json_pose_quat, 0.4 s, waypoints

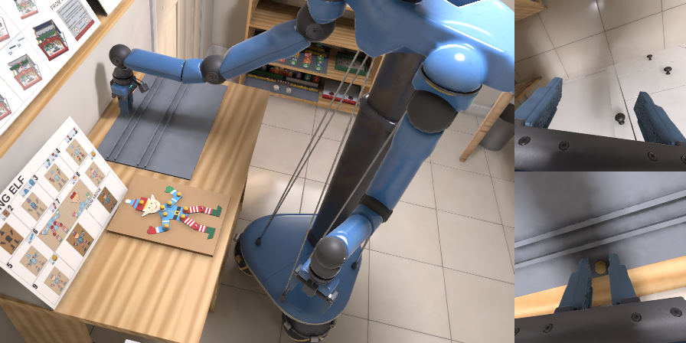R 508 -635 30, 0 0 -100, 79 61 0, 25. L 407 303 28, 3 1 -100, -26 97 0, 94. Base. Camera 964 578 1120, -47 -49 -74, -80 58 13
{"right": {"position": [0.508, -0.635, 0.030], "rotation": [0.000, -0.443, -0.896, -0.002], "gripper": 0.025}, "left": {"position": [0.407, 0.303, 0.028], "rotation": [0.014, -0.131, 0.991, 0.002], "gripper": 0.094}, "base": [0.000, 0.000, 0.000]}

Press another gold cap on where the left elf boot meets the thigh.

{"right": {"position": [0.508, -0.635, 0.020]}, "left": {"position": [0.408, 0.303, 0.027]}}
